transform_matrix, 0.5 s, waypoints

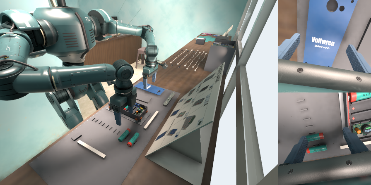R 490 -136 71, 0 0 -100, -1 100 0, 76. L 424 216 43, 0 0 -100, -4 -100 0, 100. Base. Camera 754 -465 462, -43 72 -54, 85 52 2
right matrix: -1.000 -0.008 -0.004 0.490 -0.008 1.000 0.001 -0.136 0.004 0.001 -1.000 0.071; gripper: 0.076
left matrix: 0.999 -0.037 0.000 0.424 -0.037 -0.999 0.002 0.216 0.000 -0.002 -1.000 0.043; gripper: 0.100
base: 0.000 0.000 0.000

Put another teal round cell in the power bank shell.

right matrix: -1.000 -0.008 0.005 0.514 -0.008 1.000 0.000 -0.177 -0.005 0.000 -1.000 0.044
left matrix: 0.999 -0.037 0.000 0.424 -0.037 -0.999 0.003 0.216 0.000 -0.003 -1.000 0.043
